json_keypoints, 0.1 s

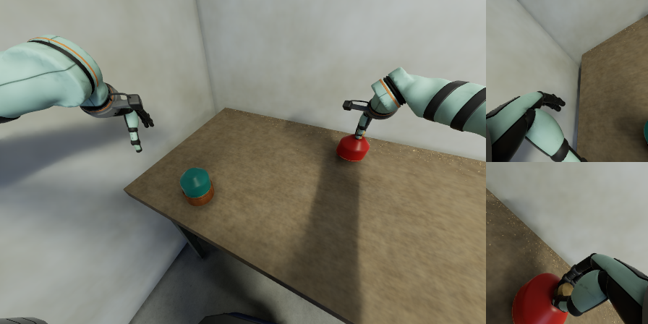R 717 -255 106, 0 0 -100, 92 -38 0, 12, tips 13 23 104, 18 47 105, 3 50 105. L 481 351 201, 0 0 -100, -93 -38 0, 81, tips 13 17 100, 18 -95 101, 3 -96 102. Base. Head 12 32. Camera 193 19 435, 69 18 -70, 20 -98 -4
{"right": {"points": [716.8, -254.7, 225.9, 701.7, -248.8, 105.9, 731.6, -261.2, 105.9], "thumb": [13.0, 23.3, 104.3], "index": [17.6, 47.1, 104.9], "middle": [3.2, 49.5, 105.1]}, "left": {"points": [480.8, 351.4, 320.5, 434.1, 332.4, 200.6, 527.2, 370.6, 200.5], "thumb": [12.6, 16.7, 100.1], "index": [18.2, -95.1, 101.0], "middle": [3.4, -95.5, 102.3]}, "base": [0.0, 0.0, 0.000], "head": [0.211, 0.563]}

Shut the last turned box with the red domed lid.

{"right": {"points": [716.4, -255.4, 236.5, 707.0, -252.0, 116.5, 725.5, -259.6, 116.5], "thumb": [13.0, 34.6, 101.3], "index": [16.9, 39.0, 101.4], "middle": [3.6, 44.5, 102.8]}, "left": {"points": [480.7, 351.4, 320.6, 434.0, 332.4, 200.6, 527.0, 370.6, 200.5], "index": [18.2, -95.8, 100.4], "middle": [3.5, -95.3, 102.7]}, "base": [0.0, 0.1, 0.000], "head": [0.212, 0.564]}
